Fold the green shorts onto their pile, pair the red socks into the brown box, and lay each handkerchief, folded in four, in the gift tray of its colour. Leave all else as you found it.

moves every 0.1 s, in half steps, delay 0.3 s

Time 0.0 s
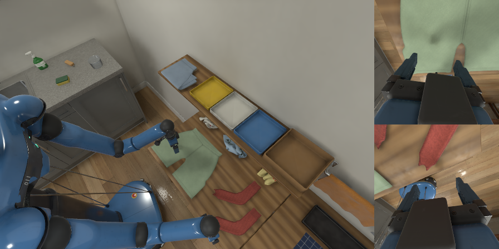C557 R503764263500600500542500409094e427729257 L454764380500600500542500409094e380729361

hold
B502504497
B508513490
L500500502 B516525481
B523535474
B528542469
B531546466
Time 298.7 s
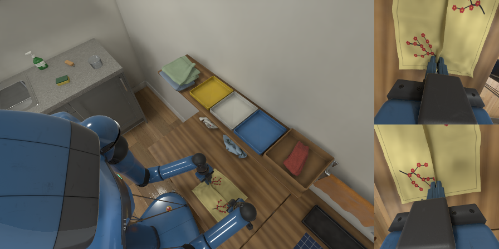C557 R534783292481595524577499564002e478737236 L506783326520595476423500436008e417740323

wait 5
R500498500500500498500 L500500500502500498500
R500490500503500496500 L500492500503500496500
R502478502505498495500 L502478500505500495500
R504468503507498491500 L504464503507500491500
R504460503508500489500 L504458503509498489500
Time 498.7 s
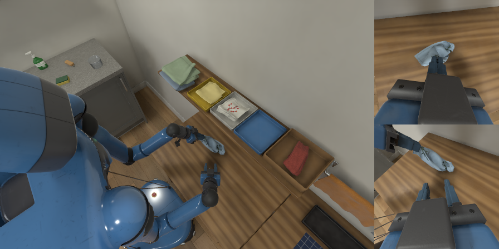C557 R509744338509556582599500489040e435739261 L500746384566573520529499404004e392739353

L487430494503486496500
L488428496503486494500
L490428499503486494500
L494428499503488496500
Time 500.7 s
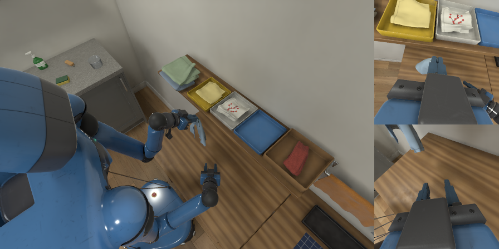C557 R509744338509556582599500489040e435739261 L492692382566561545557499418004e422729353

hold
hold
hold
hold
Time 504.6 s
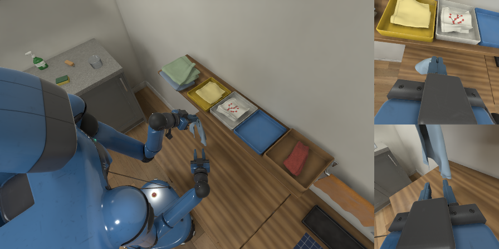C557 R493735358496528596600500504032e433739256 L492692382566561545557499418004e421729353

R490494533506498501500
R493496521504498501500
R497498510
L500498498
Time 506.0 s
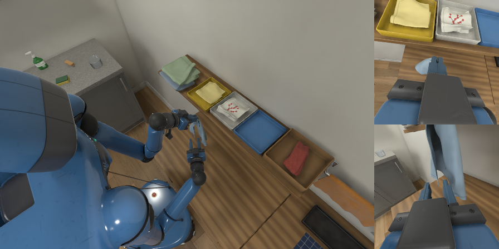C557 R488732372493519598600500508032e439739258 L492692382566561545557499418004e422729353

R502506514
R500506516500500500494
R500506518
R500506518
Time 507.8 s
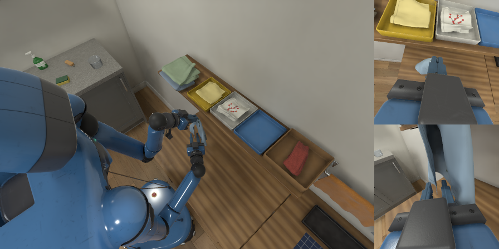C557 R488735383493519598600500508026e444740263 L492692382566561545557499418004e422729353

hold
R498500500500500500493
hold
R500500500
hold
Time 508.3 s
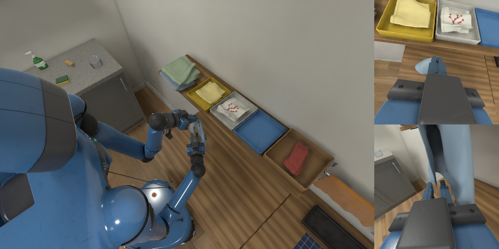C557 R488735383493519598600500508020e445740263 L492692382566561545557499418004e422729353

R500500500500500500496
hold
R500500502500500500495
hold
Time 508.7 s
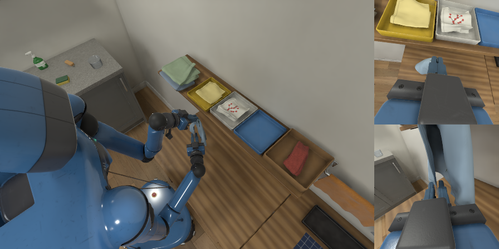C557 R488735383493519598600500508007e445740263 L492692382566561545557499418004e422729353

hold
R500500500
hold
hold
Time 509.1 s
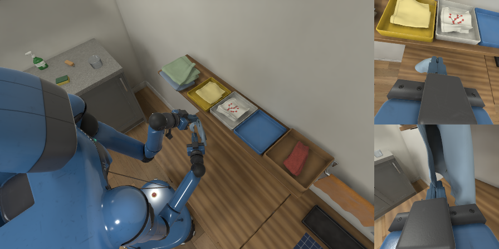C557 R488735383493519598600500508006e445740263 L492692382566561545557499418004e422729353

hold
hold
hold
hold
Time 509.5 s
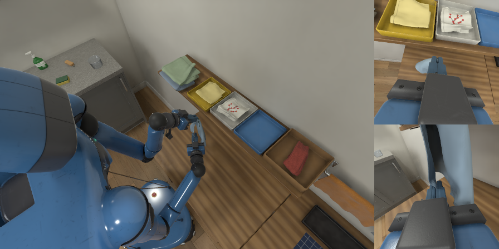C557 R488735383493519598600500508006e445740263 L492692382566561545557499418004e422729353

hold
hold
R503498496499500496500 L497502504
R505496493497500492500 L493506507
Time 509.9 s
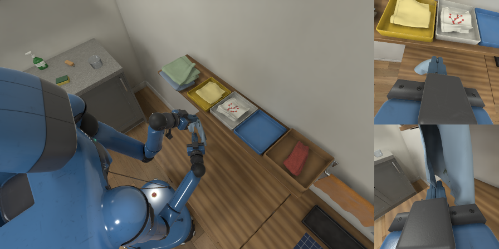C557 R488736383492519598600499508006e445740263 L492692382566561545557499418004e422729353

R509492489494502485500 L489510511500500502500
R514490484491502479500 L486514512
R517486480489502474500 L486518516500500502500
R517486480489504472500 L486520516499500504500
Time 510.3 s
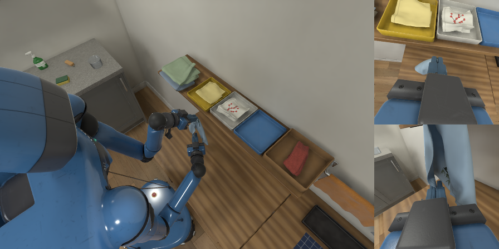C557 R489735382494521598600495508005e445740263 L492693383566561545557499418004e421730353

R516486482489504472500 L486522516
R516484482488502470500 L486522516500498502500
R516482484488502470500 L486522514500498502500
R516484484487502472500 L488520515500500502500
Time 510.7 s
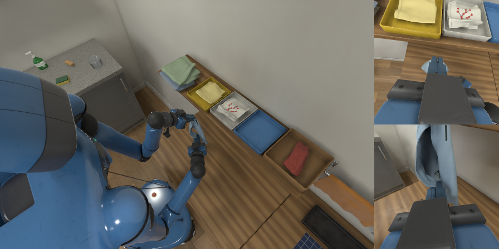C557 R492732378501529596597476506005e444740263 L488697386564562544557500418004e416732355

R516484484487502474500 L488522513499500504500
R516486484485502474500 L489522511497500504500
R514486486483500476500 L491522511
R514484486481500475500 L491522511498500502500
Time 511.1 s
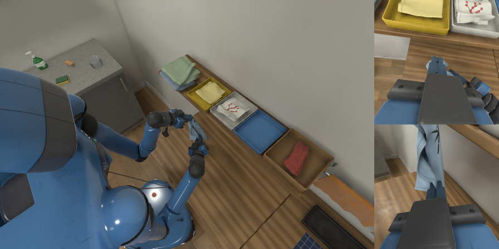C557 R496729374509537592590456508006e445740263 L486702390563564544557500418004e411734356

R514484486481500475500 L491524511
R514484486481500477500 L491522511500500502500
R516482486481502475500 L491522509497500504500
R516482488481502475500 L493524509
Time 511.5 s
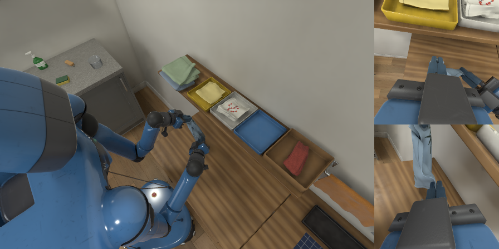C557 R499725371518546587579441515006e447740266 L483707392562566543557500418004e406736356

R514482488481500475500 L493524509
R513482490481500477500 L493522507500500502500
R513482490483500478500 L495520507497500504500
R513484492484500480500 L495520507
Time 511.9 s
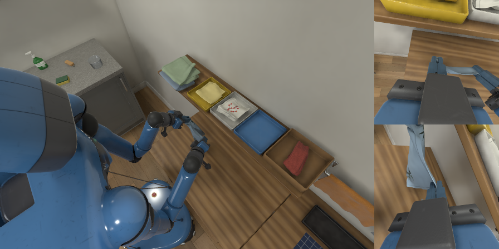C557 R503722368528554580568430524005e449740270 L482712394561567542557500418004e401737356

R509488493488500484500 L495516505500498502500
R505490495491500491500 L497510504
R503494496497502496500 L500504502500500502500
hold
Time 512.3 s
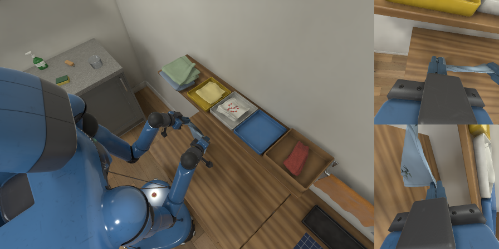C557 R506718366537558573556424533006e452739275 L481717396560569541557500418004e398738356

R500498498500500500500
R500500498
hold
L498500502
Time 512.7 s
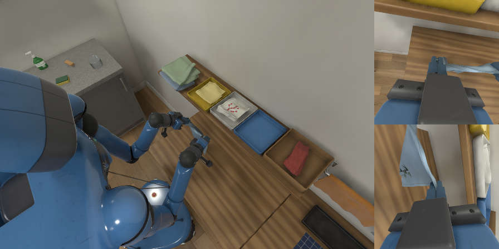C557 R506717366539559571553423535006e453739276 L481718396559569541557500418004e397738355

hold
hold
hold
hold
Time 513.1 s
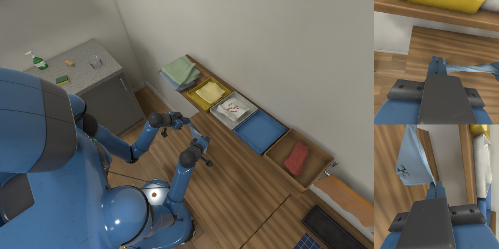C557 R506718366539559571553423535005e453739276 L481718396559569541557500418004e397738355

hold
hold
hold
hold
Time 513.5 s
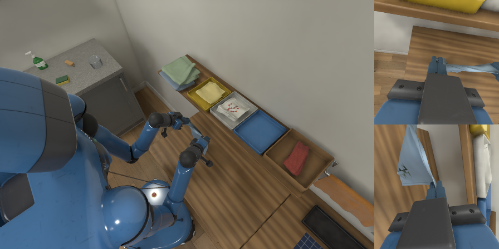C557 R506718365539559571553423535006e453739276 L481718396559569541557500418004e397738355

hold
hold
hold
hold
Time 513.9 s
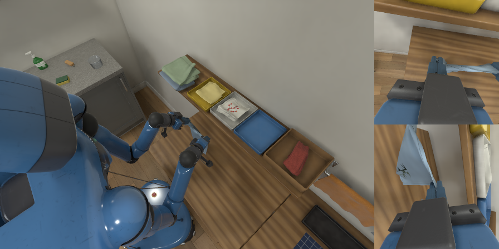C557 R506718366539559571553423535006e453739276 L481718396559569541557500418004e397738355

hold
hold
hold
hold
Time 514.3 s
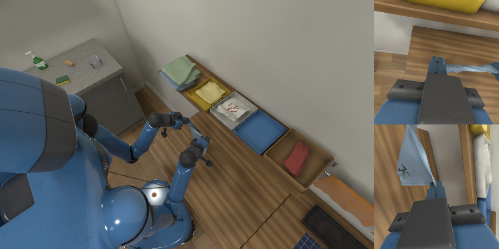C557 R506718366539559571553423535006e453739276 L481718396559569541557500418004e397738355

hold
hold
hold
hold
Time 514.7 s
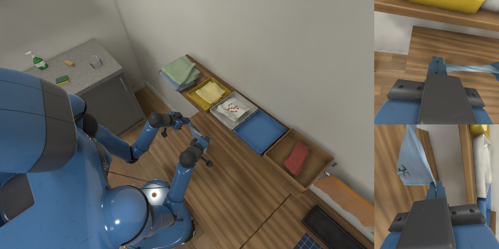C557 R506718366539559571553423535006e453739276 L481718396559569541557500418004e397738355

hold
hold
hold
hold
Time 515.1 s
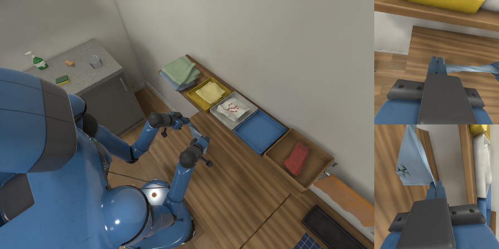C557 R506718366539559571553423535005e453739276 L481718396559569541557500418004e397738355

hold
hold
hold
hold
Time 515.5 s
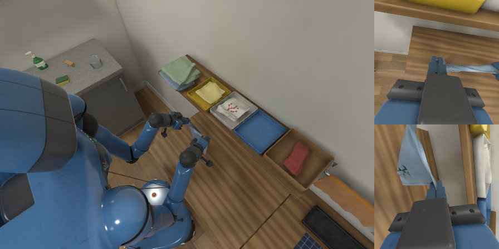C557 R506718365539559571553423535006e453739276 L481718396559569541557500418004e397738355

hold
hold
hold
hold
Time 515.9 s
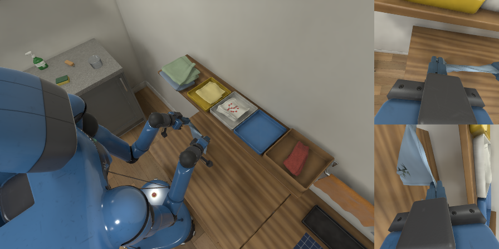C557 R506718365539559571554423535006e453739276 L481718396559569541557500418004e397738355

hold
hold
hold
hold
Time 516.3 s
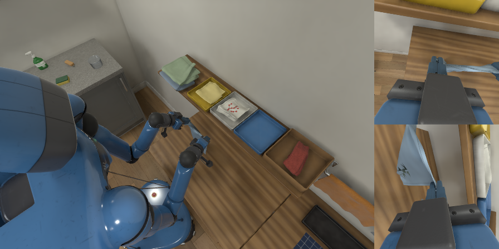C557 R506717365539559571554423535006e453739276 L481718396559569541557500418004e397738355

hold
R500494500500500498500 L503504496502502500500
R500488502501500496500 L505510491502506498500
R495478505501500494500 L508518485503512496500
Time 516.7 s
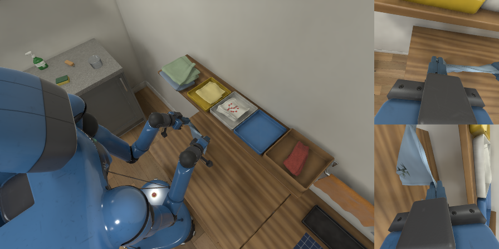C557 R506718366539559571553423535006e453739276 L481718396559569541557500418004e397738355

R493472507499500492500 L509524479503516496500
R493468507499500492500 L511528475503520496500
R493466507501500492500 L514530474503522496500
R493466507501500492500 L514528474503520496500
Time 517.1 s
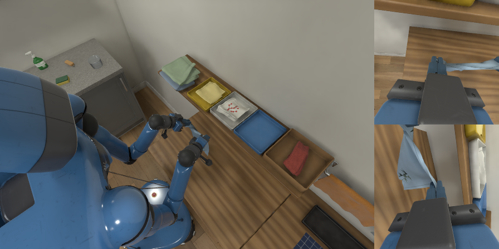C557 R505714366541558571551421535006e453739277 L482721394563568538552500414004e394739354

R495470507499500492500 L513526476503518496500
R495476505499500494500 L508520483503514496500
R497484504501500496500 L506514489500510498514
R498488502
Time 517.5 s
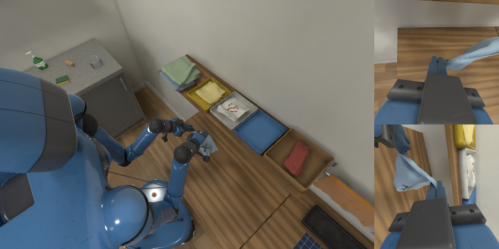C557 R504707368544555570546418535006e455738282 L485727388570565529538501408004e386740352

L500504500500502500531
R500494498
R500496498
hold
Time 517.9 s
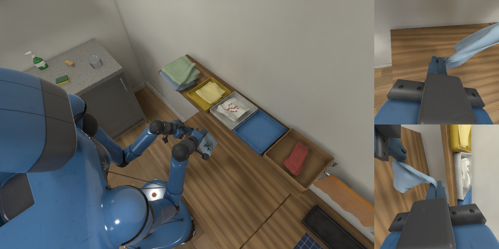C557 R503704369546554570543417535006e456737285 L486729386573564525533500405008e383740351

L498500500
R500496500 L496502499500502498500
R500490500 L494502499501506496500
R498484500 L488506498501512494500
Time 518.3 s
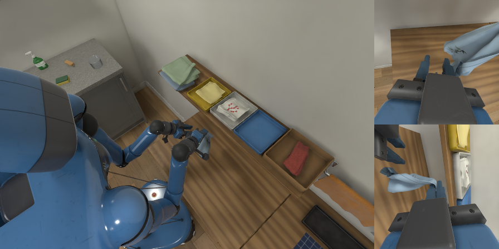C557 R504704369546554571543417535006e456737286 L486730386573564525532500405035e383740351

R498478500500500498500 L484508498501516492500
R500474500 L480510497501518492500
R500472500502500498500 L478512497501520490500
R500470500 L478512497501522490500
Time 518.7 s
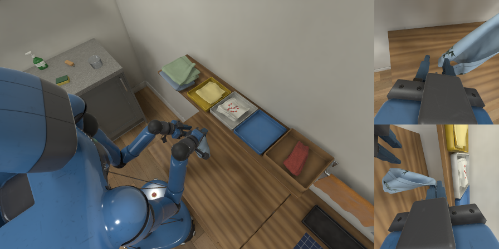C557 R503701369546554571543417535006e457737288 L484731386576561520526500403035e379740350

R500472500 L478512497501522490500
R500472500500500498500 L478512497501520490500
R500472500 L478512497501520490500
R500472500 L478510497501520490500
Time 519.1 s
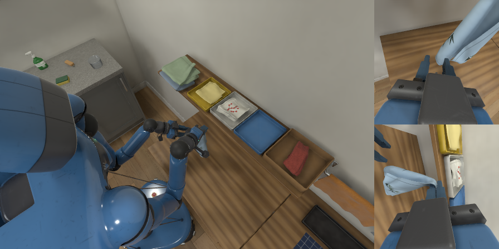C557 R503695369547552571542416534006e459735292 L480734385583556508510499401035e371740345

R500474500 L480510497501518490500
R500482500502500498500 L486508500501512492500
R500488500 L490506501501508496500
hold
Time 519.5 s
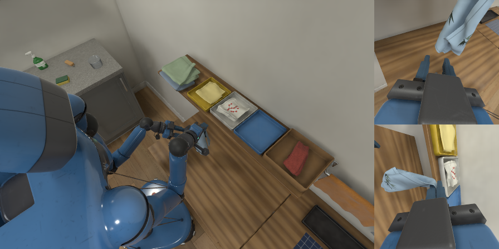C557 R503689369547552571542416534006e462732298 L475736384587549496495500400035e367739340

R500496500 L498500498
hold
hold
hold
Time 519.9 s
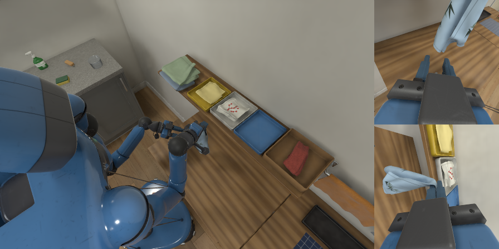C557 R503687369547551572541415533006e463731300 L473737384588547491490501401035e367738338

hold
hold
hold
R500500500
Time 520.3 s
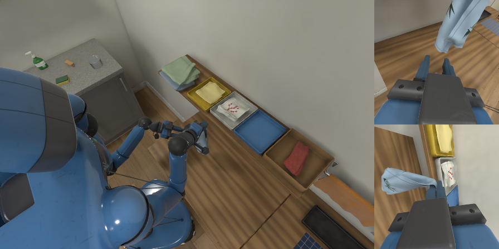C557 R503687369547551572541415533006e463731301 L473737384588547492490501400035e367738338

hold
hold
hold
hold
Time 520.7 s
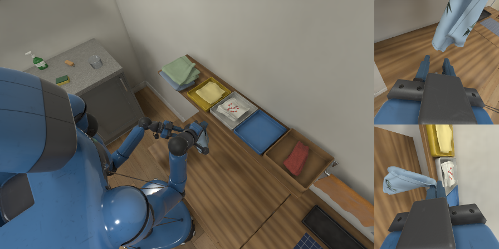C557 R503687369547551572541415533006e463731301 L473737384588547492490501400035e367738338

hold
hold
hold
hold
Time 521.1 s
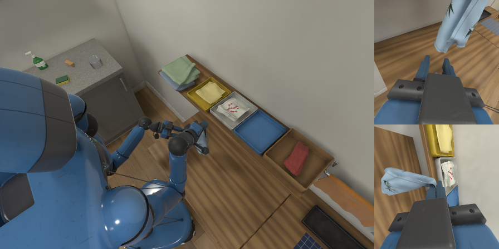C557 R503687369547551572541415533006e463731300 L473737384588547492490501400035e367738338

hold
hold
hold
hold
